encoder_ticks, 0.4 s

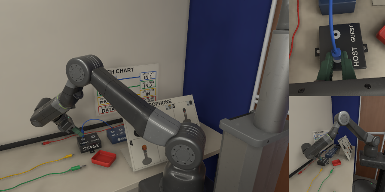R joints -40 66 57 -28 84 140, 603 251 86, 0 -62 -79, -100 0 0, 14. Torso joints 539. Base. Camera -358 388 631, 83 -45 -34, -48 -88 1
1587,2801,2699,1729,3007,3642,14,539,0,0,2048

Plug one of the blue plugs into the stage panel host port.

1588,2812,2698,1729,3000,3646,0,538,0,0,2048
